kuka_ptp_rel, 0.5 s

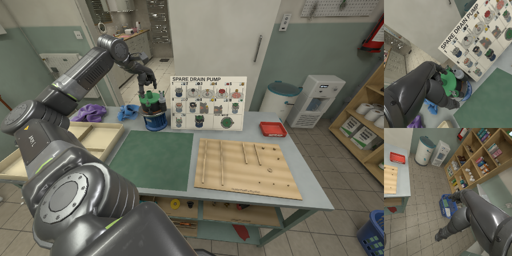R joints 5 125 30 105 117 -75 31, 376 -332 448, 0 0 -100, 100 0 0, 96, tips 15 -12 123, 21 106 124, 4 106 125, -13 107 122, -28 104 102. L joints 106 100 -79 92 80 -79 13, 348 638 264, 0 -1 -100, -92 -39 0, 57, tips 15 2 125, 15 -95 126, 7 -44 74, -10 -41 66, -22 -39 59. Torso joints 312. Base. Head 45 40. Camera 63 62 561, 52 54 -66, 71 -71 -2

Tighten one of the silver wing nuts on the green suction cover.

R: PTP_REL {A1 0.06, A2 -0.01, A3 0.00, A4 0.04, A5 0.00, A6 -0.03, A7 0.03}
L: PTP_REL {A1 -0.48, A2 -3.49, A3 0.84, A4 -3.05, A5 -1.82, A6 -0.70, A7 1.79}
L: GRIP(56.7)
